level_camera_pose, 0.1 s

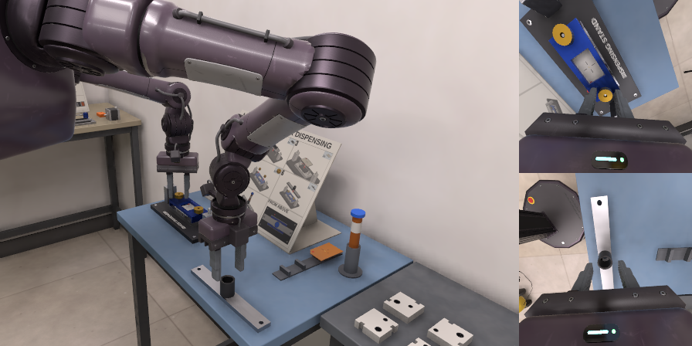R -46 495 727, 0 100 1, 77 0 64, 46. L -215 506 1113, -1 100 0, -100 -1 -2, 33. Base. Camera 565, 1 36 93, 100 -4 0
R489624432500600501577500564046 L446626528499600500400499498033 B500500500

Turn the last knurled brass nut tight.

L446626528499600500413499450033
